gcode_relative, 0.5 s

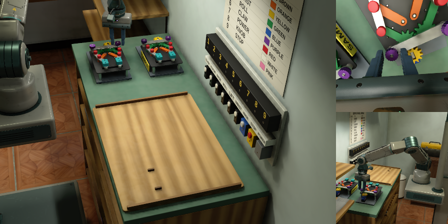R 476 325 83, 0 0 -100, -93 38 0, 31. Base. Camera 126 -1375 1038, 26 76 -60, 95 -30 3

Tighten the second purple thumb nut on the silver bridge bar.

G91 G1 X0.0 Y-0.8 Z0.6 A0.0 B0.0 C34.2 S31.3
